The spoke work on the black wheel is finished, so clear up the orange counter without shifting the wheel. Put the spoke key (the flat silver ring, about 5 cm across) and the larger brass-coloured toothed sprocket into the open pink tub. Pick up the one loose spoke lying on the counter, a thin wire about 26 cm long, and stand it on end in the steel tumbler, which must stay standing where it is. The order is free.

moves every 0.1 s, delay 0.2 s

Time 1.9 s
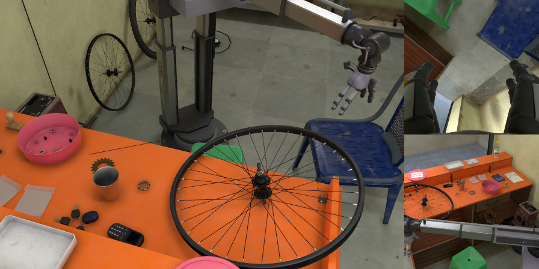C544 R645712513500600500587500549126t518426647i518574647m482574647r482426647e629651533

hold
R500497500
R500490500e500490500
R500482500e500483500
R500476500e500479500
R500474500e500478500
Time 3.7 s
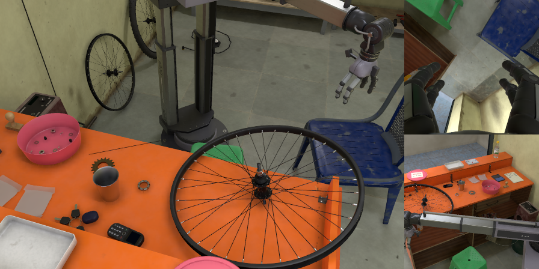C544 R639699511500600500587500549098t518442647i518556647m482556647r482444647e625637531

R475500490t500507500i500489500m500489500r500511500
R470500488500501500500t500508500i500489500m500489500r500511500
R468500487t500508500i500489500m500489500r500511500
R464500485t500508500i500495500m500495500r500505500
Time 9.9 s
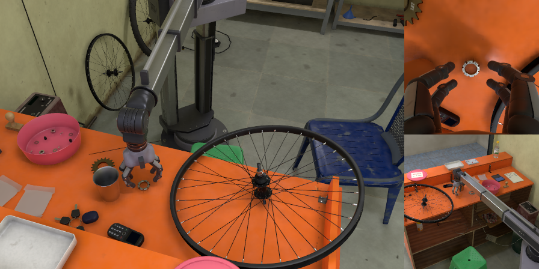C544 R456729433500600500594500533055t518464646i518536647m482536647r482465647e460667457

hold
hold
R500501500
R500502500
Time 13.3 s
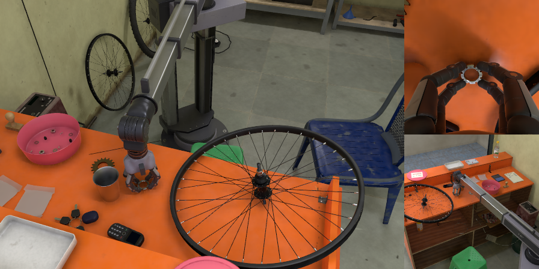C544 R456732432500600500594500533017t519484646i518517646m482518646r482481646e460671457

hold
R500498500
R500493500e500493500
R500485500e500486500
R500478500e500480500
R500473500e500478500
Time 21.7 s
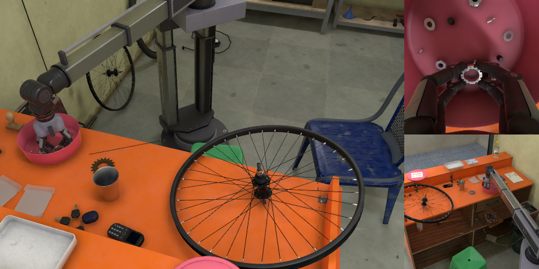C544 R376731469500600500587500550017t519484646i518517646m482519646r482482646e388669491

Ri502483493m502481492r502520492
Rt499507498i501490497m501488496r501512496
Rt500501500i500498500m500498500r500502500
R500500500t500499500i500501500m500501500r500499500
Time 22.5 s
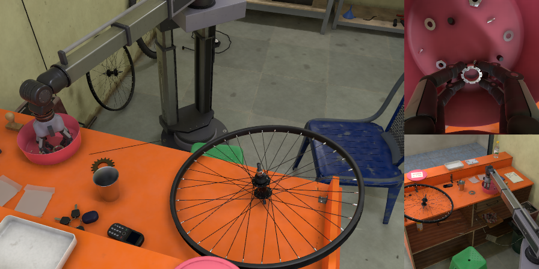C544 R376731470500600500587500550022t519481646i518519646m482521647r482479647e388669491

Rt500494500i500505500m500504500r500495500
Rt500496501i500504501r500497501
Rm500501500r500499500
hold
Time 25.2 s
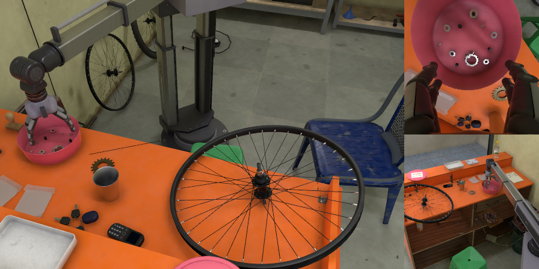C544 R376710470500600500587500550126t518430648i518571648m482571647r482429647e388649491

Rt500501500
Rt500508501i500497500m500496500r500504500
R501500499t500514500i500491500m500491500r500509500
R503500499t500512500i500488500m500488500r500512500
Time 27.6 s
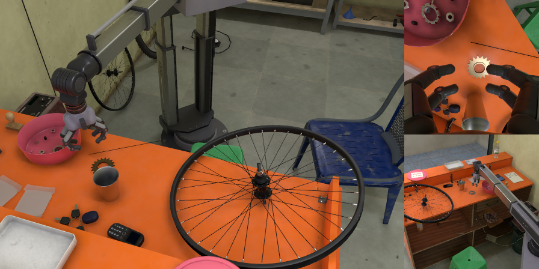C544 R411710456500600500587500550048t519467633i518531631m482531631r482469631e422649479

R512500495
R510500495
R507500497
R504500499
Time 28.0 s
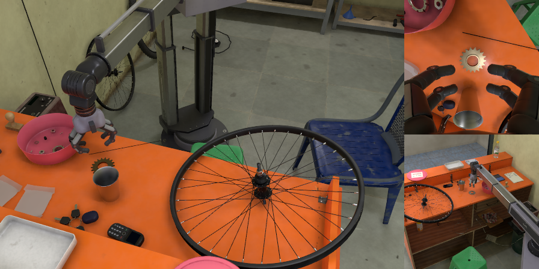C544 R418710453500600500587500549049t519468632i518532631m482532631r482468631e427649476

hold
hold
Rt500500499i500499499m500500499r500501499
R498500500t500505499i500495499m500495499r500505499
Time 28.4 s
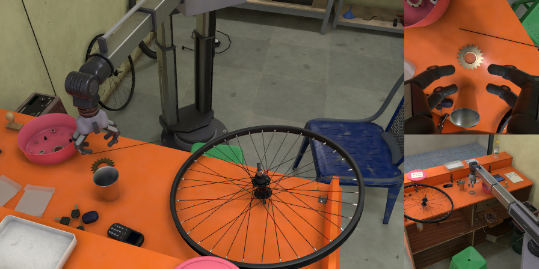C544 R419710453500600500587500549049t519468632i518532631m482532631r482468631e428649476

R497500500
R497500500i500496500r500504500
R497500500t500502500i500499500m500499500r500501500
Rt500505499i500495499m500495499r500505499
Rt500501500i500498500m500498500r500502500
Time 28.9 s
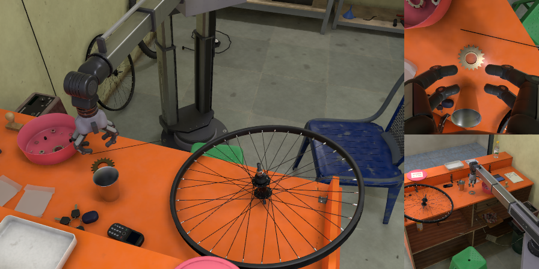C544 R418710453500600500587500549040t519472631i518528630m482528630r482472630e427649476

Rt500503499i500493498m500493498r500507498
Rt500498501i500501501m500501501r500499501
Ri500502501m500502501
R500504500e500504500
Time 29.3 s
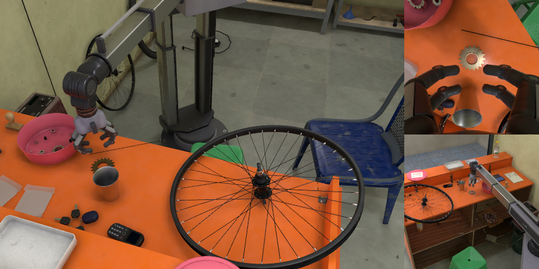C544 R418710453500600500587500549033t519475631i518524630m482524630r482476630e426649476

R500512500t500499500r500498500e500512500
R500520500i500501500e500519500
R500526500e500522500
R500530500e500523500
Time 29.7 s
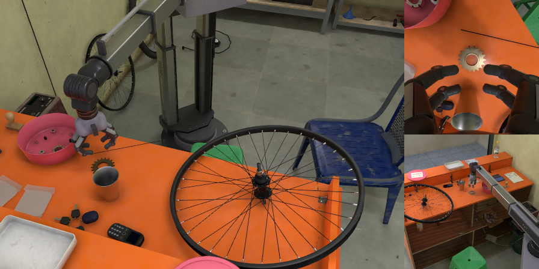C544 R418715453500600500587500549037t519473631i518526631m482526631r482474631e426653476

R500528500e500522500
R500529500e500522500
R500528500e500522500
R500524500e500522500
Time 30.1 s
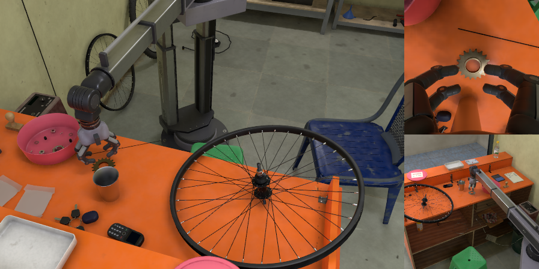C544 R418725453500600500587500549038t519473631i518527631m482526631r482473631e426664476

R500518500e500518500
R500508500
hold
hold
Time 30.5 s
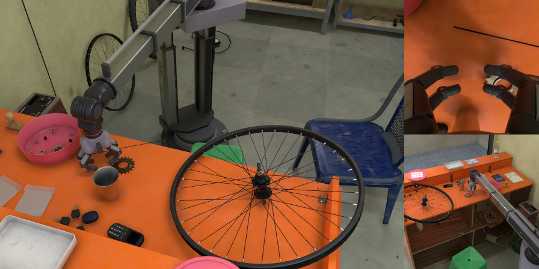C544 R418732453500600500587500549038t519473631i518527631m482526631r482473631e426671476

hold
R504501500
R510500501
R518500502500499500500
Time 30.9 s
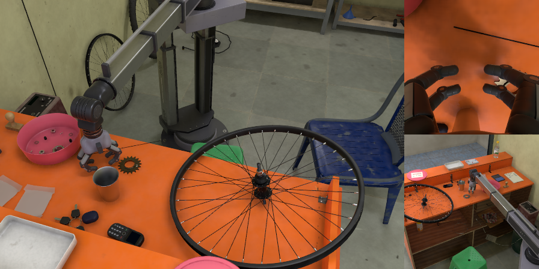C544 R419732453500600500587500549038t519473631i518527631m482526631r482473631e427671476

R524500502
R527500502
R529500502
R527500502
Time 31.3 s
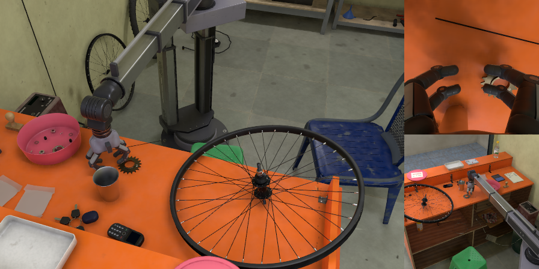C544 R430732454500600500587500550038t519473631i518527631m482526631r482473631e436671477

R526500502
R520500501
R513500501
R506500501
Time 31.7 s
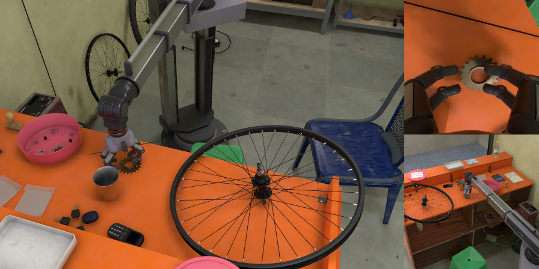C544 R439732454499600500587500550038t519473631i518527631m482526631r482473631e445671479

hold
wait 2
R500501500
hold
R500502500
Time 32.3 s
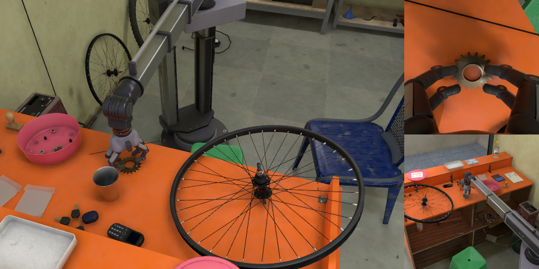C544 R440732455500600500587500550038t519473631i518527631m482526631r482473631e447671479

R500503500
R500504500
R500504500
R500504500
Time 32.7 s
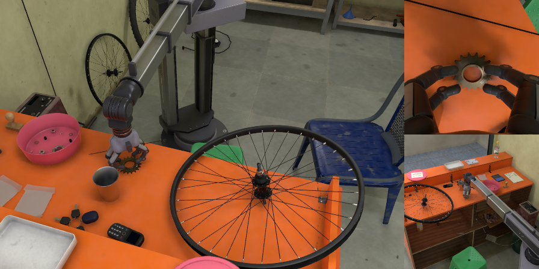C544 R440733455500600500587500550038t519473631i518527631m482526631r482473631e447672479

R500504500
R500504500
R500503500
R500502500
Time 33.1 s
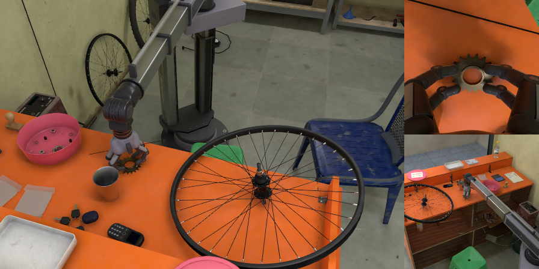C544 R440735455500600500587500550038t519473631i518527631m482526631r482473631e447674479

hold
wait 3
R500501499
R500502499
hold
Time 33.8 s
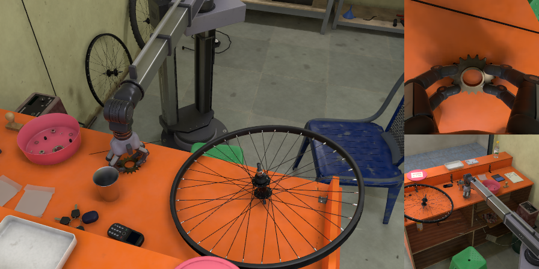C544 R440736455500600500587500550038t519473631i518527631m482526631r482473631e447674479

R500500500
hold
Rm500501501
hold
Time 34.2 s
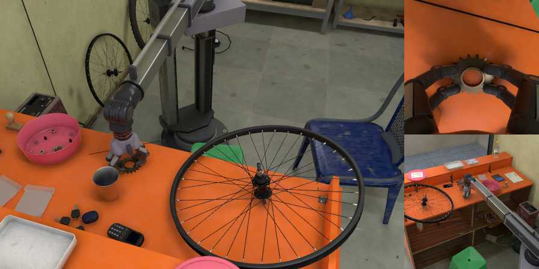C544 R440736455500600500587500550038t519473631i518527630m482526630r482473630e447674479

hold
Rt500504500i500496500m500497500r500504500
Rt500505500i500495500m500495500r500505500
Rt500505500
Ri500495500m500495500r500505500
Rt500502500i500495500m500498500r500505500
Rt500502500i500495500m500501500r500505500
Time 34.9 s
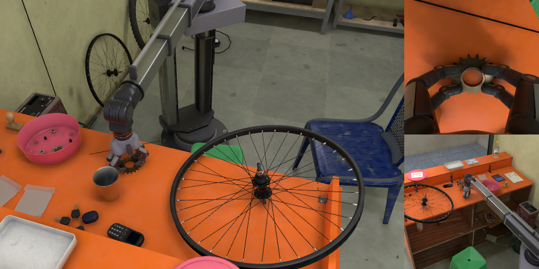C544 R440736455500600500587500550028t519478631i518522630m482522630r482478630e447674479

Rt500503500i500500501r500505500
Rt500500499i500498499m500498499r500502499
Rt500502498i500493497m500493498r500506497
Rt500504497i500489495m500489496r500509495
hold
Rr500510495
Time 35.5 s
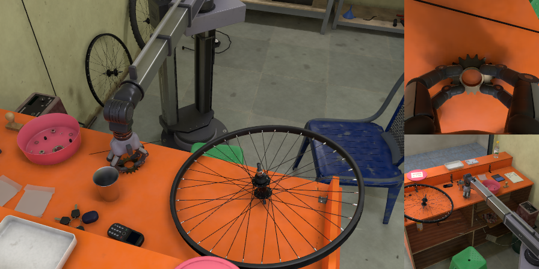C544 R440736455500600500587500550025t519479630i518520631m482520630r482480631e447674479

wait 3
R500499500
R500498500
R500497500
R500497500
R500496500
R500496500
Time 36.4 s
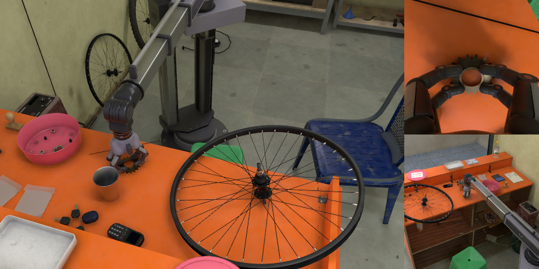C544 R440735455500600500587500550025t519479630i518520631m482520630r482480631e447673479

R500495500
R500495500
R500496500
R500497500
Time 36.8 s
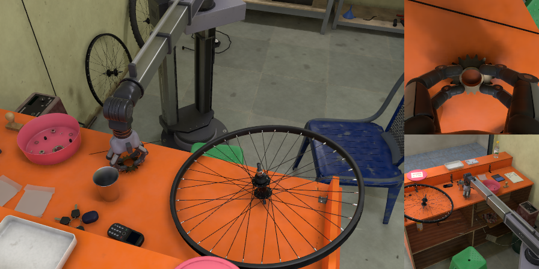C544 R440733455500600500587500550025t519479630i518520631m482520630r482480631e447671479

R500498500
R500498500
hold
hold
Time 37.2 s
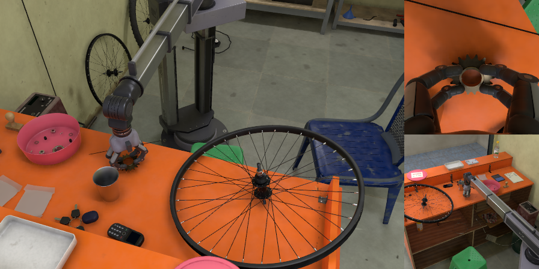C544 R440732455500600500587500550025t519479630i518520631m482520630r482480631e447670479

hold
R500499500
R500494500e500494500
R500486500e500486500
R500478500e500480500
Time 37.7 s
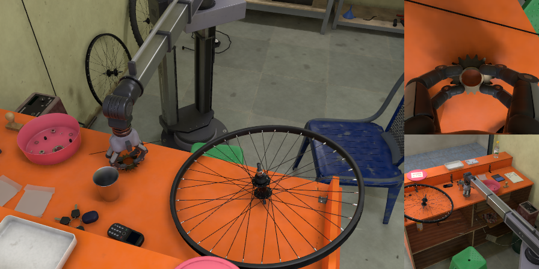C544 R440731455500600500587500550025t519479630i518520631m482520630r482480631e447669479

R500472500e500477500
R500471500e500478500
R500472500e500478500
R500474500e500479500
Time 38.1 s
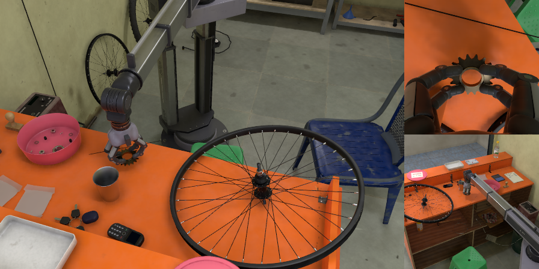C544 R440721454500600500587500550025t519479630i518520631m482520630r482480631e447660479

R500480500e500480500
R500490500
hold
hold
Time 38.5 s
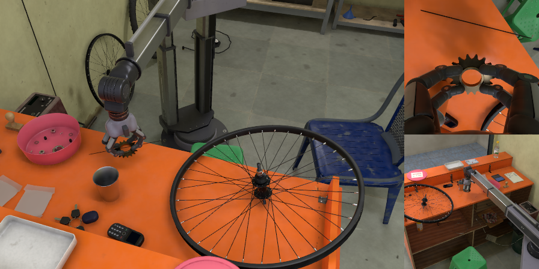C544 R440714455500600500587500550025t519479630i518520631m482520630r482480631e447652479

hold
hold
R498500501
R496500502500501500500
R492500503500503500500
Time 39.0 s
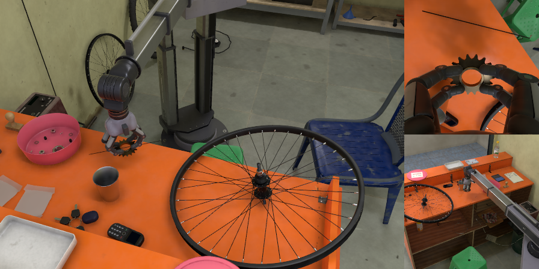C544 R440714455500600500587500550025t519479630i518520631m482520630r482480631e446652479

R488500505500504500500
R483500507500506500500
R479500509500507500500
R475500511500508500500
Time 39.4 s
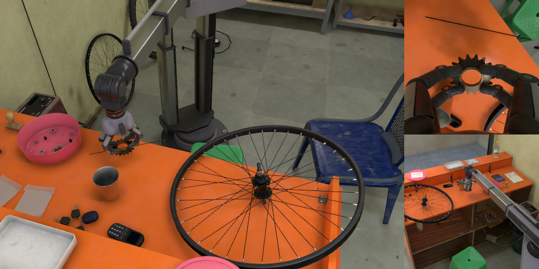C544 R436714456500600500589500546025t519479630i518520631m482520630r482480631e442652481

R472500512500509500500
R470500513500511500500
R471500513500511500500
R470500512500510500500
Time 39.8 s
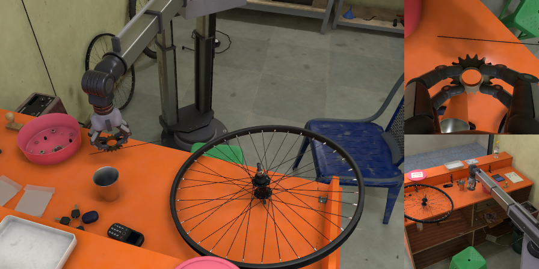C544 R423714462500600500595500532025t519479630i518520631m482520630r482480631e431652485

R469500512500510500500
R469500512500510501500
R470500513500510501500
R470500513500510500500
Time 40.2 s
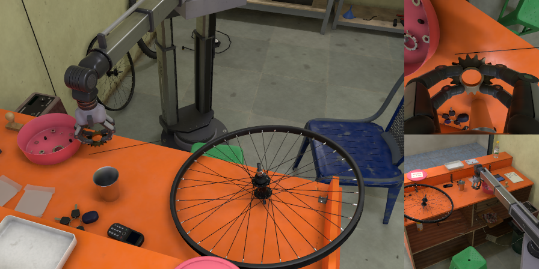C544 R412714466500600500598500518025t519479630i518520631m482520630r482480631e420652490

R469500513500510500500
R470500513500510500500
R470500513500510500500
R471500512500510500500
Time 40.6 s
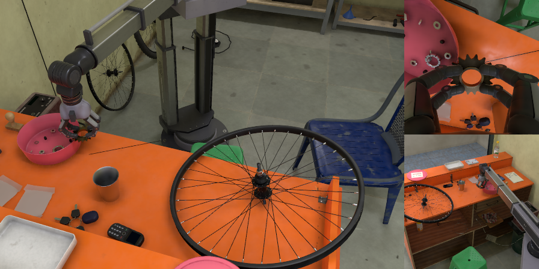C544 R397714473500600500600500501025t519479630i518520631m482520630r482480631e408652495

R469500513500510501500
R470500513500510501500
R471500513500510500500
R473500512500509500500
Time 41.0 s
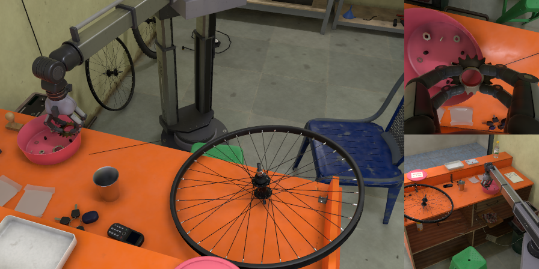C544 R385714477499600500599501488025t519479630i518520631m482520630r482480631e396652500

R478500510500507500500
R483500507500506500500
R487500506500504500500
R491500504500503500500
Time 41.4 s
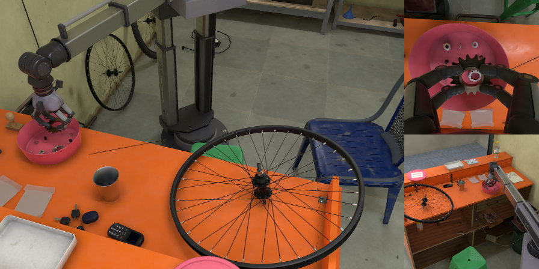C544 R374714482500600500597500475025t519479630i518520631m482520630r482480631e387652504

R495500502500502500500
R498500501
Ri500491496m500490495
hold
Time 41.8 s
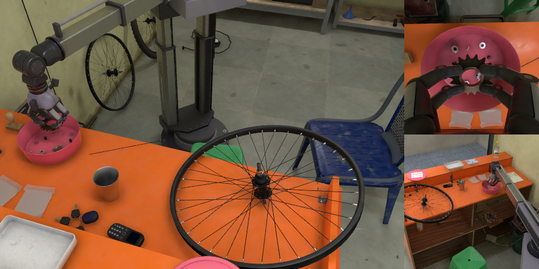C544 R371714483500600500596500472025t519479630i518520631m482520630r482480631e384652505

hold
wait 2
R500505500e500505499
R500513500e500513499
R500521500e500519499
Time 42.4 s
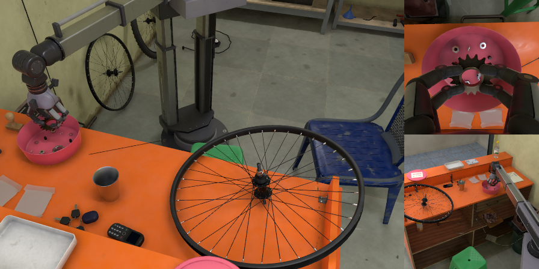C544 R371714483500600500596500472025t519479630i518520631m482520630r482480631e385653505

R500526500e500522499
R500529500e500523499
R500528500e500522499
R500525500e500522499
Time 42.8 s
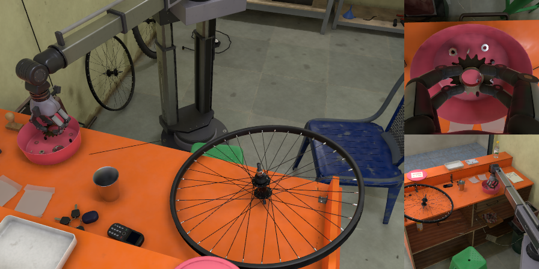C544 R371725483500600500596500472025t519479630i518520631m482520630r482480631e385662505

R500519500e500520499
Re500510499
R500502500
hold
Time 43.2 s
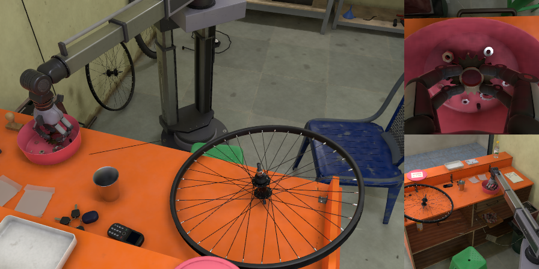C544 R371732483500600500596500472025t519479630i518520631m482520630r482480631e385670505

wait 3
R500501500
R500503500
R500504500
R500504500
